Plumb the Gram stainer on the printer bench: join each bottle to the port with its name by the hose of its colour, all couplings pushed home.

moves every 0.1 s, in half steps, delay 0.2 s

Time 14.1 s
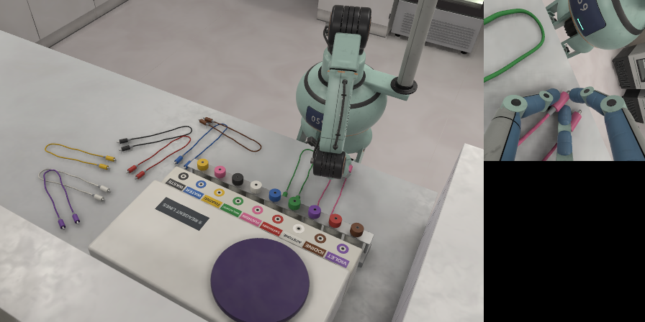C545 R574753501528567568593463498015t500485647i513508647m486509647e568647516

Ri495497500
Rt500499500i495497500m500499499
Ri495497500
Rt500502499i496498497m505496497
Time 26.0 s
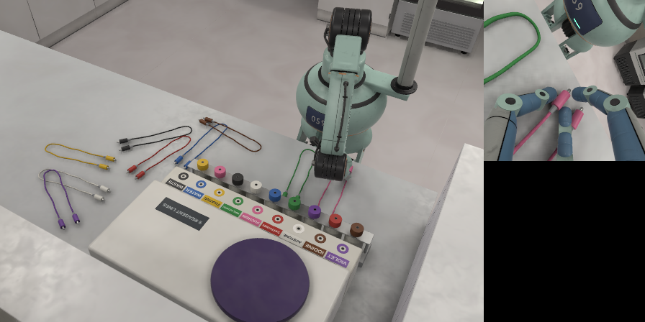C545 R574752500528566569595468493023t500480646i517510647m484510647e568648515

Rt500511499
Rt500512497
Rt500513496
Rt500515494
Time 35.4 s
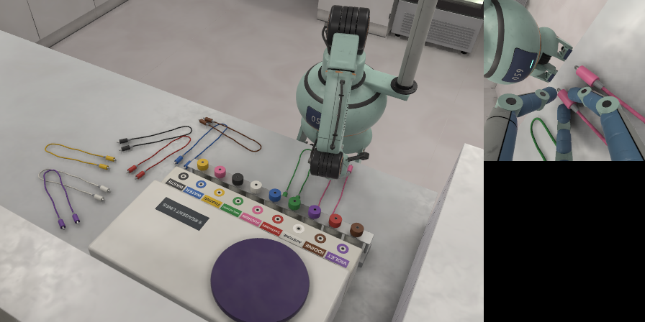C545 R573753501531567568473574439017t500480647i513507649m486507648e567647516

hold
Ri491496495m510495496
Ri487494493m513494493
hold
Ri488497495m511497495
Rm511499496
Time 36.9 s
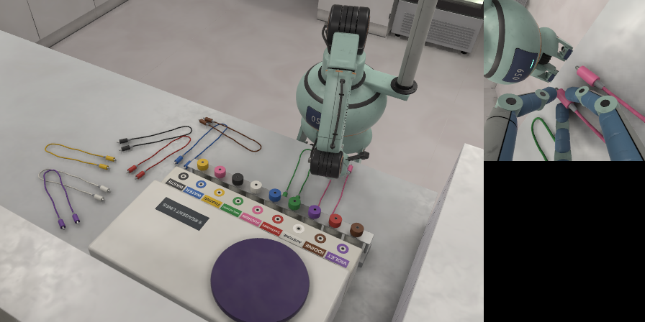C545 R573752501531567568473574439014t500480647i512503648m487504647e567646516

R501480501
R500482500
R500486500
hold
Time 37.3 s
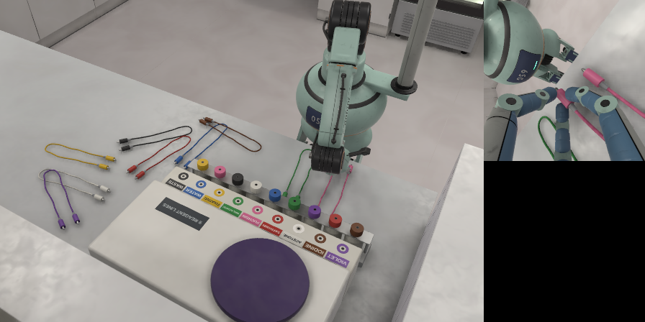C545 R574748501531567568473574439014t500480647i512503648m487504648e567644518

hold
hold
Rt500509500
hold
Rt500508500
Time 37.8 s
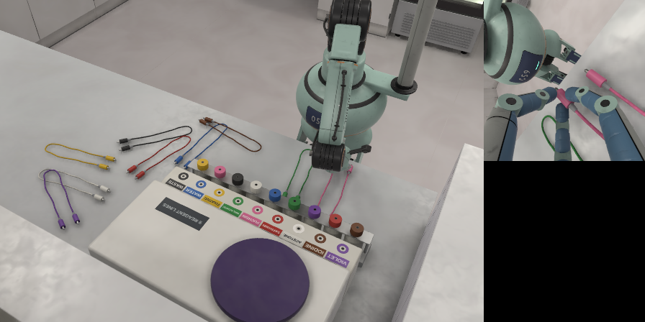C545 R574746501531567568473574439014t500480647i512503648m487504647e568643519

hold
Rt500504499
Rt500505499
hold
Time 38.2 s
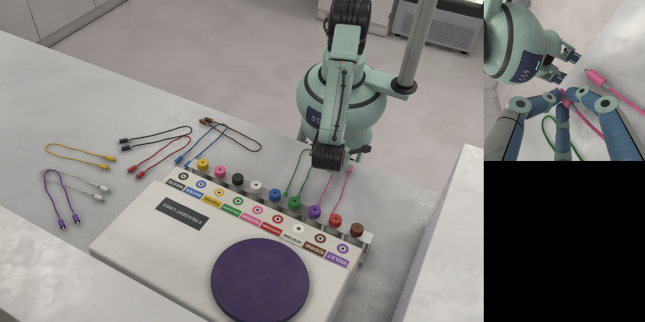C545 R574746501531567568473574439009t500489647i512503648m487504648e568643518

hold
hold
R493484496496500504500
R484468490490502510500
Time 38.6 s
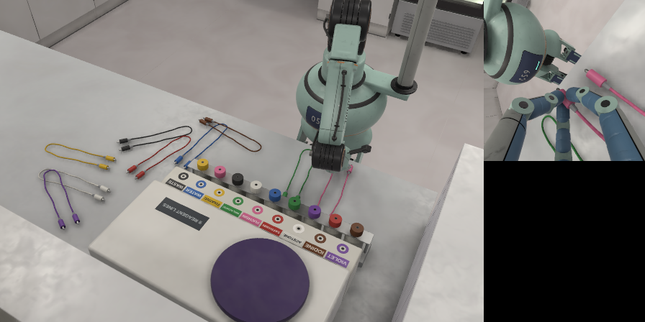C545 R574746501531567568473574439007t500491647i512504648m487505648e568643518

R476450485485506513500
R471440478479508516500
R468436472478510517500
R466438469478510517500
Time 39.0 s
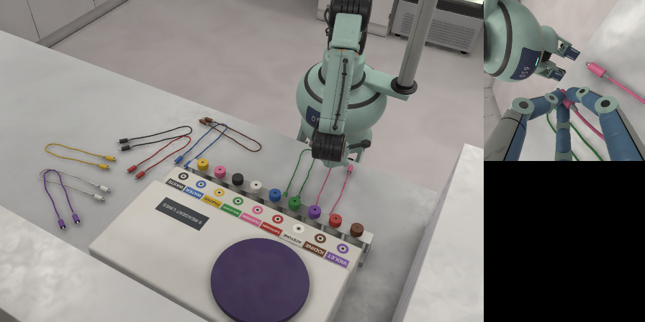C545 R570740499528573562467568435007t500491647i512504648m487505648e568636523

R461440468476508519500
R460442467475508520500
R457444461475510520500
R456450460475510520500
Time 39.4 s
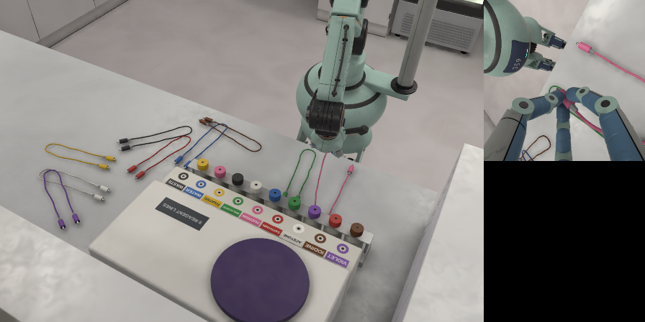C545 R562726492521586546454550427007t500491647i512504648m487505648e569626534

R456456460475510520500
R457460458475510520500
R455466454475510520500
R454470450475510520500
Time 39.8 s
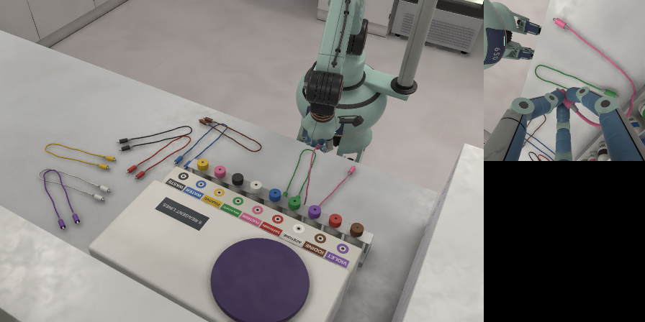C545 R552715483510596527442528423007t500491647i512504648m487505648e570620541

R451476450475510520500
R451482450475510520500
R451486447475508520500
R451490447473508522500
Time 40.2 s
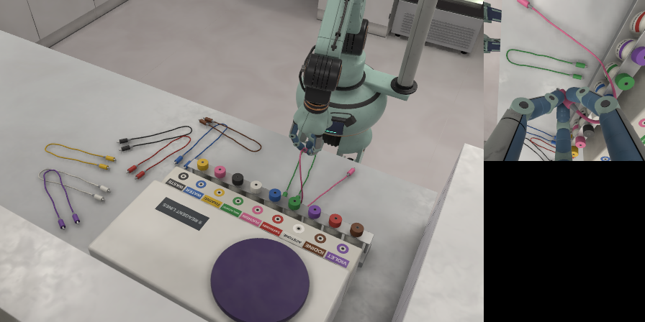C545 R542709471497600509434504425007t500491647i512504648m488505648e570618544

R451496447473510522500
R450500446473510522500
R453504446473510522500
R455510448473510522500
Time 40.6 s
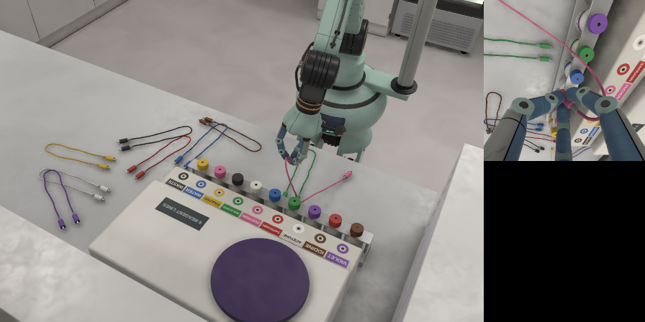C545 R530706459481598491430480432007t500491647i512504648m488505648e569619543

R457520450472510523500
R457528453473510522500
R464534457475510520500
R471538464476508519500
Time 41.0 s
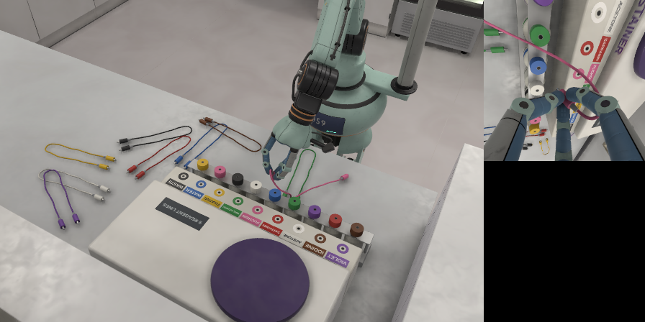C545 R519708447465590474430456444007t500491647i512504648m488505648e568621540

R483534475480506514500
R493526485487504510500
R498514493
R500506497
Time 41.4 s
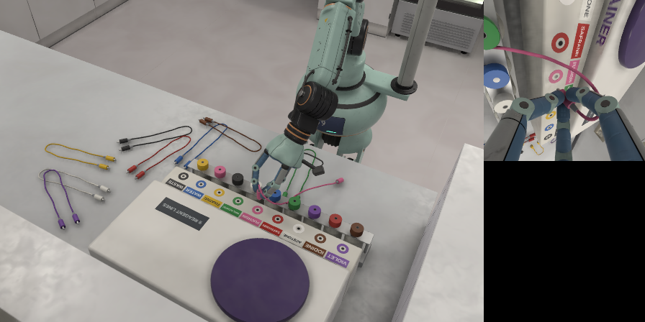C545 R512715439452579463433439457007t500491647i512504648m488505648e567625535

hold
hold
hold
hold
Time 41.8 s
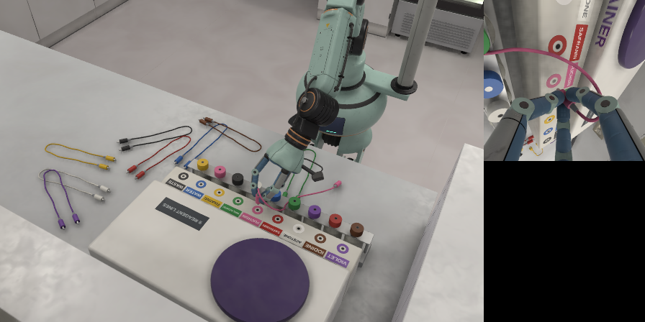C545 R512717438450577461434437459007t500491647i512504648m488505648e567626534

hold
hold
hold
hold
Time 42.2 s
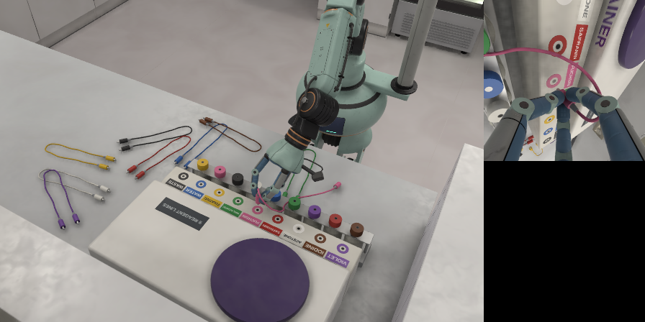C545 R512717438450577461434437459007t500491647i512504648m488505648e567626534

hold
hold
hold
R500502500
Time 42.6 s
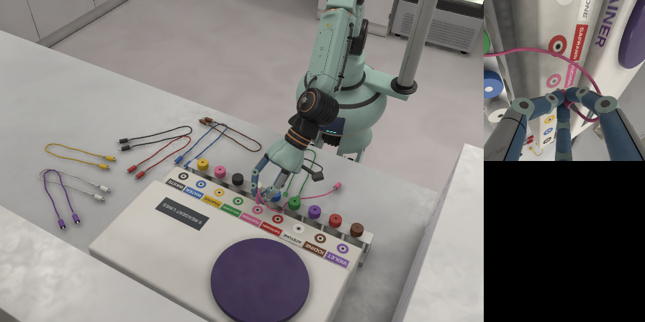C545 R512717438450577461434437459007t500491647i512504648m488505648e567626534

R500506497
R500508497
R501510496
R501510496
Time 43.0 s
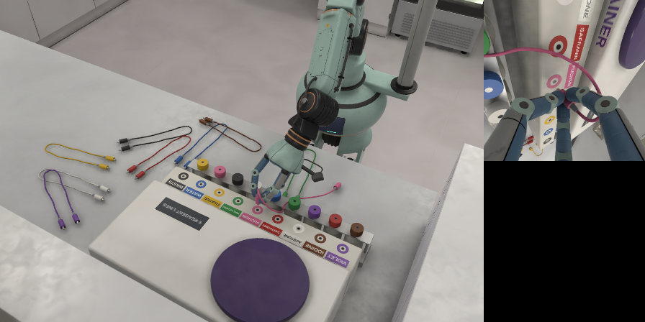C545 R512717437450577461434437459007t500491647i512504648m488505648e567626534

R499510496
R499508499
R500506500
hold
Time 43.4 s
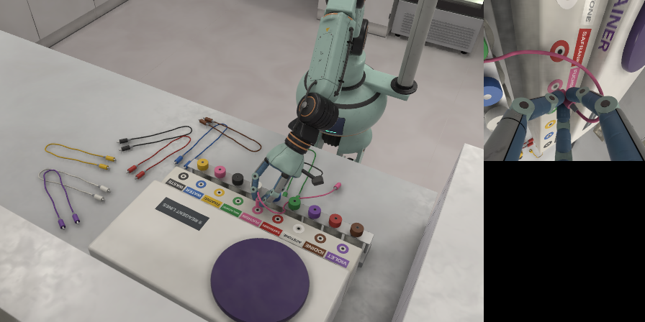C545 R512720436450577461434437459007t500491647i512504648m488505648e566628533

hold
hold
hold
hold
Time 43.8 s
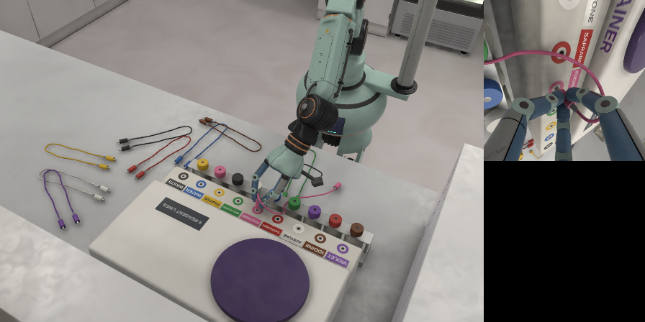C545 R512720436450577461434437459007t500491647i512504648m488505648e566628532

hold
R497504500
R497506500
hold
R500504500
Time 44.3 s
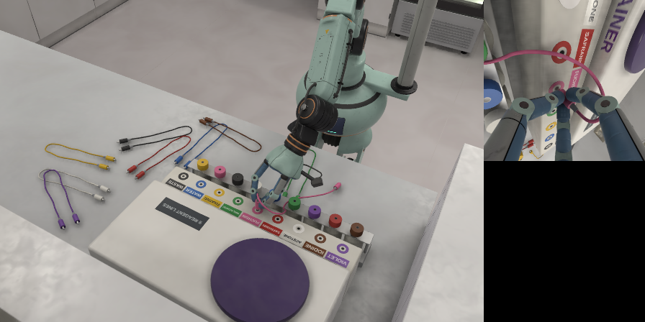C545 R512721436450577461434437459007t500492647i512504648m488505648e566628532

R500506500
R500506500
R500508500
R500508500
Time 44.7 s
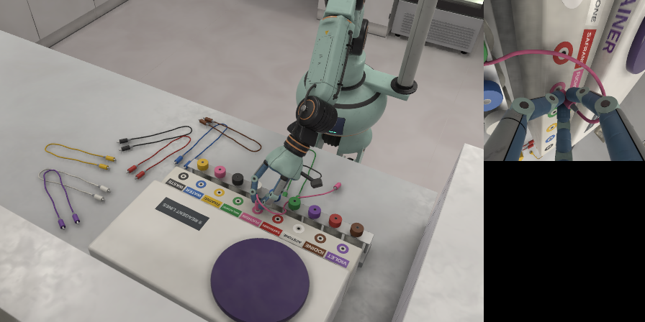C545 R512721437450577461434437459007t500492647i512504648m488506648e566628532

R500500500
hold
R499500499
hold
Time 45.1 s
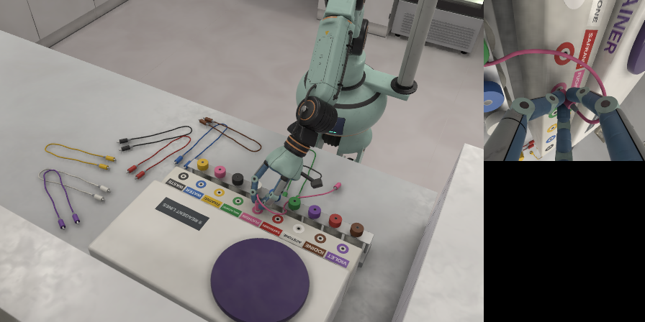C545 R512722437450577461434437459007t500492647i512504648m488506648e566628532

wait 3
R500502500
R500504500
R500506500
hold
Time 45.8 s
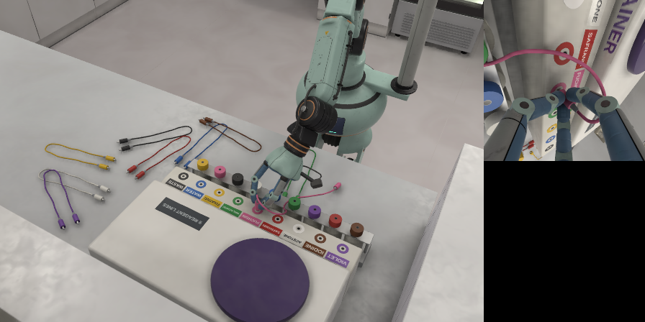C545 R512722437450577461434437459007t500492647i512504648m488506648e566628532

R499508499
R499510499
hold
R500510500
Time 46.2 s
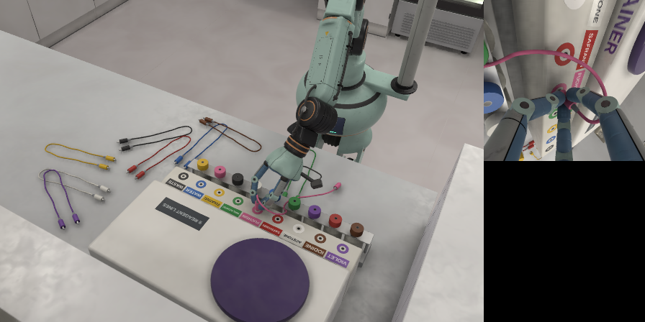C545 R512722437450577461435436459007t500493647i512505648m488507648e566628532

R500512500
R499514499
R499514499
Rt500497500
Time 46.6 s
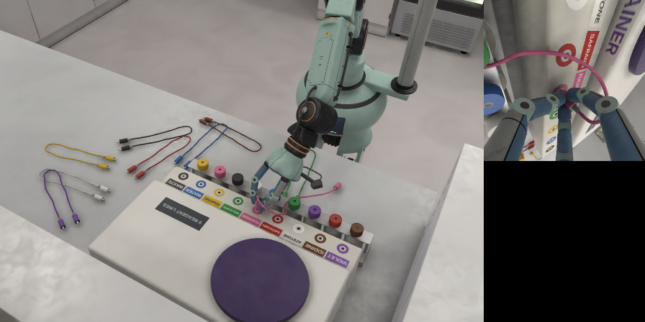C545 R512723437449577461435436459006t500493646i512505648m488507648e566629531

R497508500t500495501i491498496
Rt500496501m510497496
Rt500499500
hold
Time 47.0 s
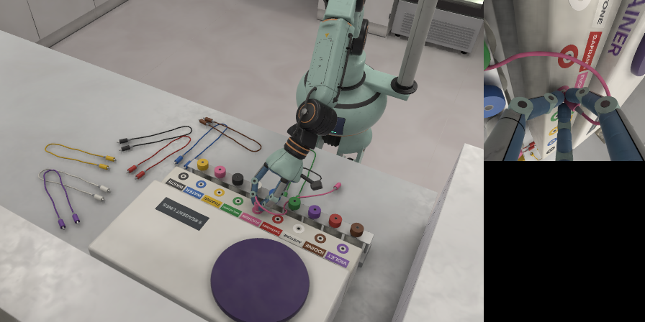C545 R512724437450577461435436459007t500490647i511504647m489506647e566629531

Ri491499497m509497496
hold
hold
R497502497
R497498497
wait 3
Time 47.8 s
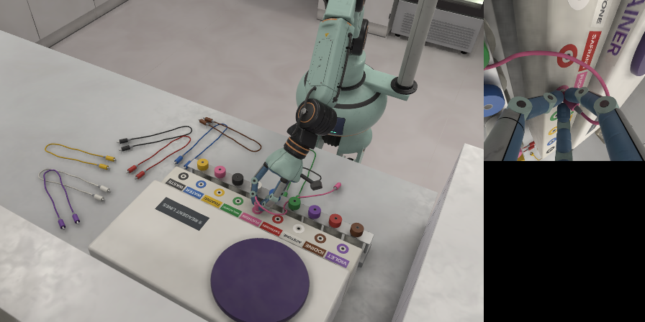C545 R512723437450577461434437459007t500490646i511503647m488505647e566629531

Ri506503499m494503499
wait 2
Ri507505501m495504501
Ri503503501m499502501
Ri501502501m500500501
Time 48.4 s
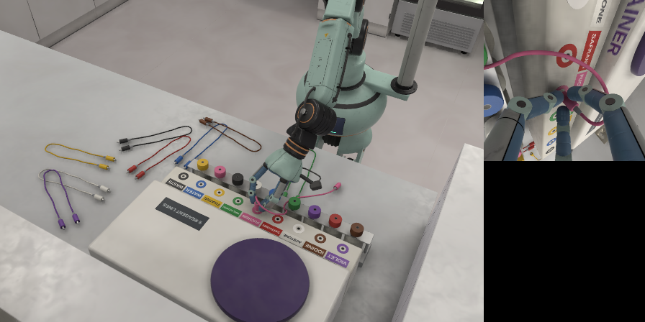C545 R512723436450577461434437459013t500490646i516505646m484507646e566629531

Ri498500500m501499500
Ri498501500m501500500
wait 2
R500492500i500501499
R500484500
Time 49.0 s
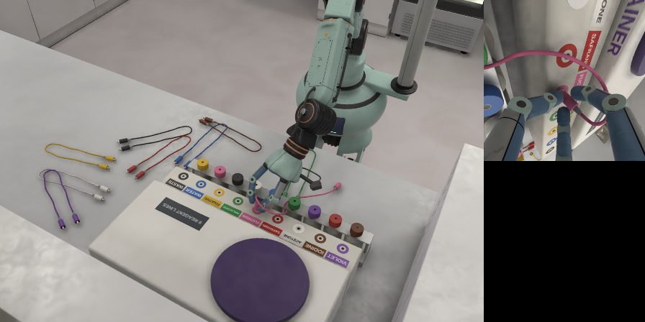C545 R512723436450577461434437459016t500490646i517508647m483509647e566629531

R500488500m501500499
Ri500501500
hold
R500500500
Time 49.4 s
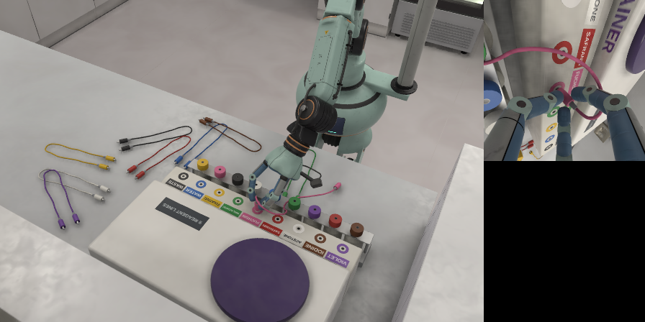C545 R512721436450577461434437459016t500490646i517509646m483509647e566628532

Rt500491500i499500500
R499496499
R499492499t500493500
R497490497
R497490497
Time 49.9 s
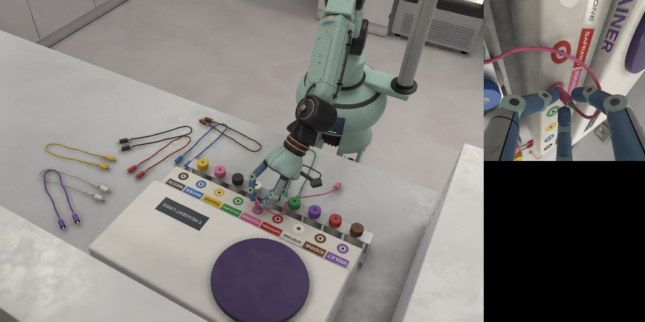C545 R512721436450577461434437459020t500483646i516510646m484509646e566628532

hold
hold
hold
hold
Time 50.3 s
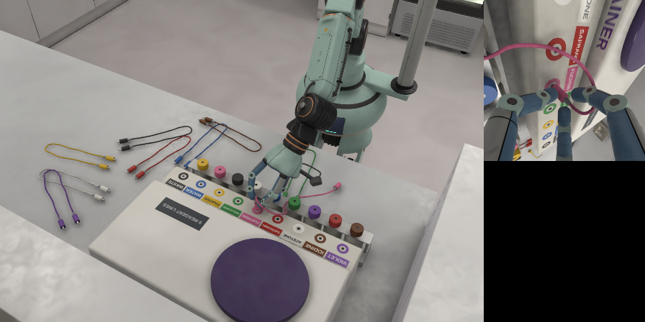C545 R511719436450577461434437459021t500482646i516509646m484509646e566628532

Ri490494496m510494496
hold
Ri490494496m510494496
Ri491494495m510495495
Ri490495494m511495495
Rm510496495
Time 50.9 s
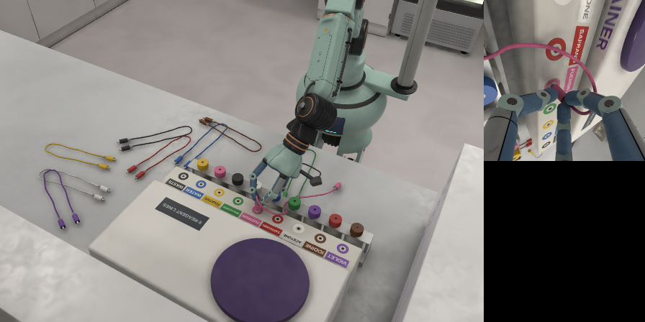C545 R511719436450577461434437459009t500482646i509504644m491504644e566628532

Ri490498495m509498495
R501502499m509498496
hold
Ri491499496
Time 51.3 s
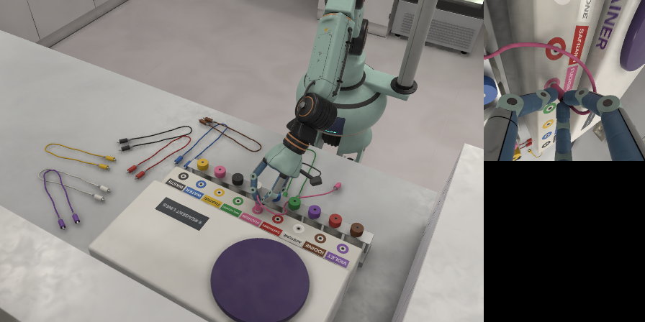C545 R511719436450577461434437459008t500482646i509502643m492503643e566628532

hold
hold
hold
R499504499
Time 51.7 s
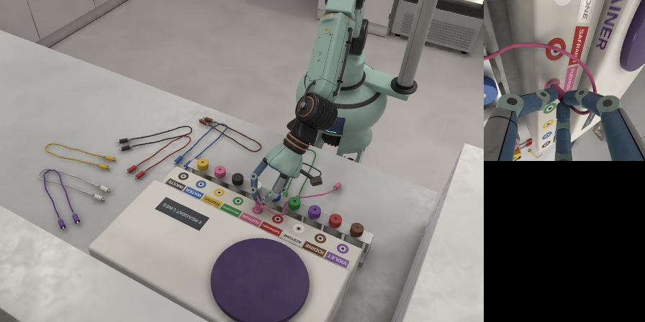C545 R511719436450577461434437459008t500482646i508502643m492503644e566628532

R499506499
R500508500
R500510500
R499510499
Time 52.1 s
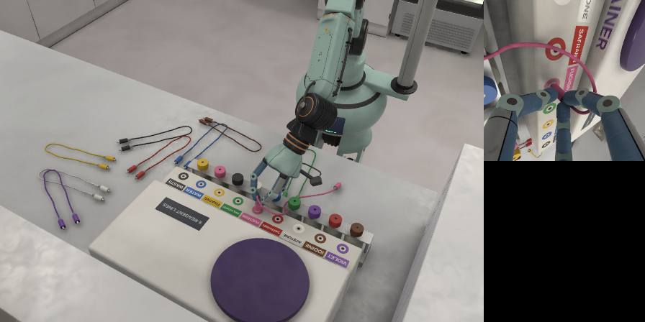C545 R511719436450577461435436459008t500482646i508503643m492503644e566628532

R499512499
R499514499
R499514499
R499516499
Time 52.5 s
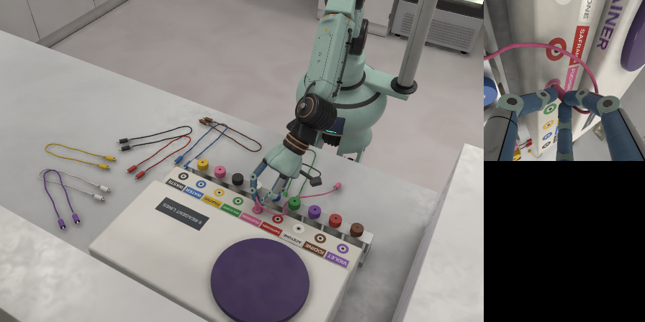C545 R511719436449577461435436459008t500482646i508503643m492506644e566628532

R499518499
R499518499m509494495
R499518499i492496495
R499520499i493496496
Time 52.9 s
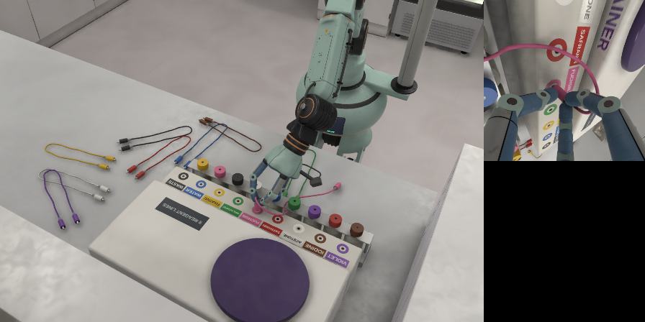C545 R511720436449577460435436459010t500482646i508505644m492507644e566628532

hold
hold
hold
hold
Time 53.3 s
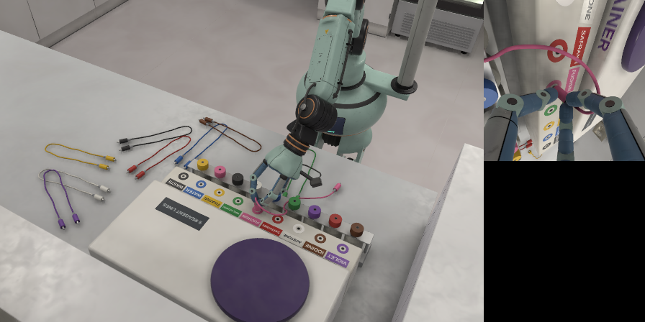C545 R511720436449576460435436460011t500482646i508506643m492508645e566628532

hold
hold
hold
hold
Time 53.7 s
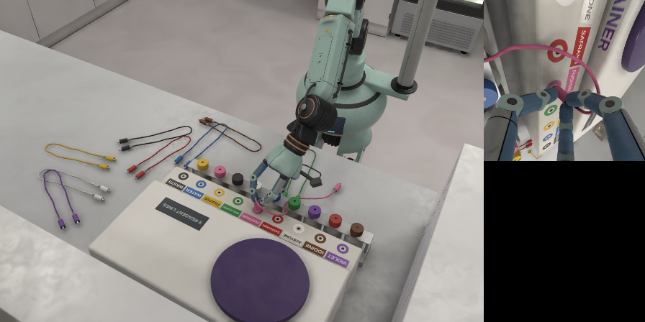C545 R511720436449576460435436460011t500482646i508506643m492508645e566628532

hold
R499518499
R500518500
R501518501
R501518501
R501516501
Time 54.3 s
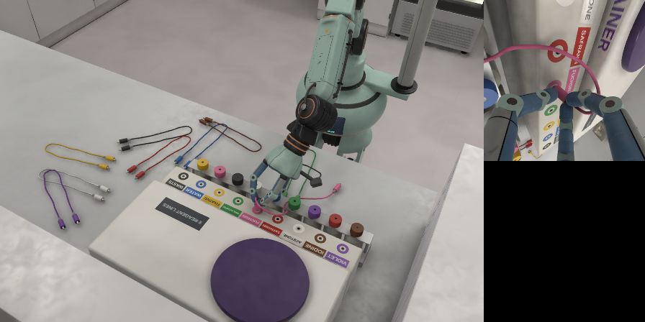C545 R511720436449576460435436460011t500482646i509507643m492508645e566628532

R501516501
R501516501
R501514501
hold
